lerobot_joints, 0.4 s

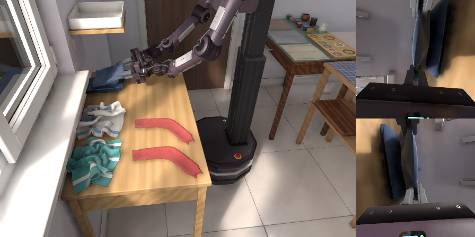R joints 10 7 -39 61 23 4 -67, 624 -64 845, 95 19 -24, 24 1 97, 8. L joints 26 16 -77 58 43 -12 -37, 617 67 844, 96 -16 -24, -25 0 -97, 8. Torso joints 849. Base. Camera 447 1342 1577, -8 -77 -64, -99 10 0
{"right_j1.pos": 10.5, "right_j2.pos": 6.7, "right_j3.pos": -39.5, "right_j4.pos": 60.6, "right_j5.pos": 22.8, "right_j6.pos": 4.5, "right_j7.pos": -66.6, "right_grip.pos": 8, "left_j1.pos": 25.8, "left_j2.pos": 16.5, "left_j3.pos": -77.4, "left_j4.pos": 57.6, "left_j5.pos": 43.0, "left_j6.pos": -12.3, "left_j7.pos": -36.6, "left_grip.pos": 7, "t1.pos": 849.0, "forward.pos": 0.0, "left.pos": 0.0, "turn_left.pos": 0.0}

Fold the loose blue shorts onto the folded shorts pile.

{"right_j1.pos": 10.6, "right_j2.pos": 6.2, "right_j3.pos": -39.4, "right_j4.pos": 58.8, "right_j5.pos": 22.8, "right_j6.pos": 5.3, "right_j7.pos": -66.2, "right_grip.pos": 5, "left_j1.pos": 25.6, "left_j2.pos": 15.5, "left_j3.pos": -77.3, "left_j4.pos": 55.6, "left_j5.pos": 42.6, "left_j6.pos": -11.5, "left_j7.pos": -35.9, "left_grip.pos": 5, "t1.pos": 849.0, "forward.pos": 0.0, "left.pos": 0.1, "turn_left.pos": 0.0}
